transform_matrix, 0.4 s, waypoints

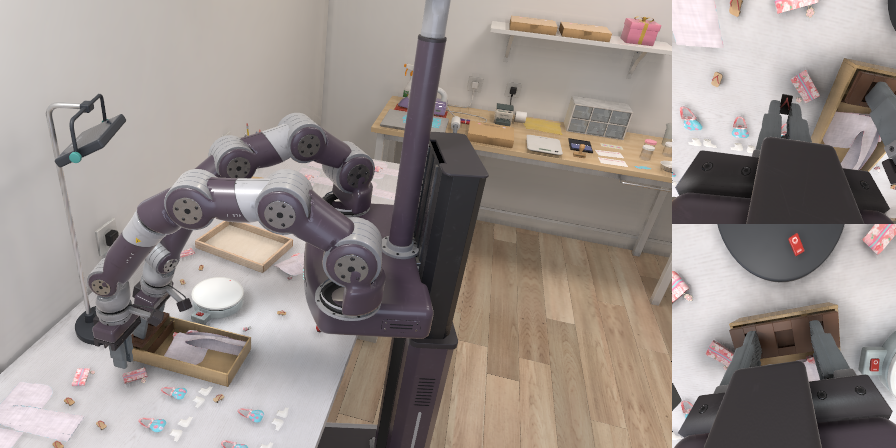R 532 -4 63, 25 -7 -97, -27 -96 0, 60. L 539 146 92, 0 0 -100, -27 -96 0, 11. Base. Camera 139 1024 986, -4 -86 -51, -100 0 7
right matrix: 0.929 -0.272 0.251 0.532 -0.263 -0.962 -0.068 -0.004 0.260 -0.003 -0.966 0.063; gripper: 0.060
left matrix: 0.963 -0.268 -0.003 0.539 -0.268 -0.963 0.001 0.146 -0.003 0.000 -1.000 0.092; gripper: 0.011
base: 0.000 0.000 0.000

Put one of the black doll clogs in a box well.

right matrix: 0.929 -0.271 0.252 0.532 -0.263 -0.962 -0.067 -0.004 0.260 -0.004 -0.965 0.057; gripper: 0.052
left gripper: 0.008
